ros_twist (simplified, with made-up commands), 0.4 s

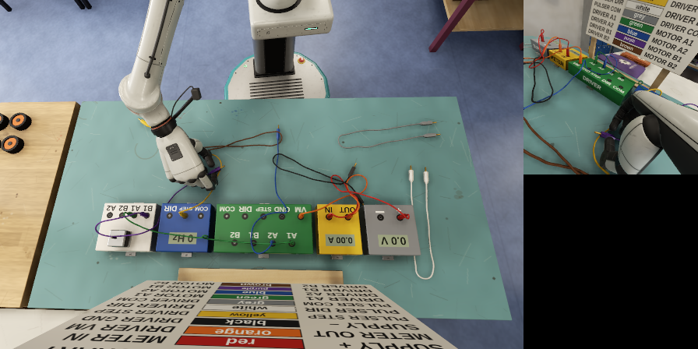R 700 -259 8, -5 29 -96, 99 16 0, 5, tips 24 48 154, 25 86 157, 9 62 105, -14 58 93, -30 55 85. Base. Camera 983 -98 774, -32 -2 -95, 7 100 -5

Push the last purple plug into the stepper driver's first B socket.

twist: {linear: {x: -0.002, y: 0.000, z: -0.023}, angular: {x: -0.01, y: 0.00, z: -0.05}}
gripper: {position: 0.005}
thumb: {thumb_x: 0.000, thumb_y: 0.000, thumb_z: 0.000}
index: {index_x: 0.000, index_y: 0.000, index_z: 0.000}
middle: {middle_x: 0.000, middle_y: 0.000, middle_z: 0.000}
ring: {ring_x: 0.000, ring_y: 0.000, ring_z: 0.000}
little: {little_x: 0.000, little_y: 0.000, little_z: 0.000}
cmd_vel: {linear: {x: 0.000, y: 0.000}, angular: {z: 0.000}}
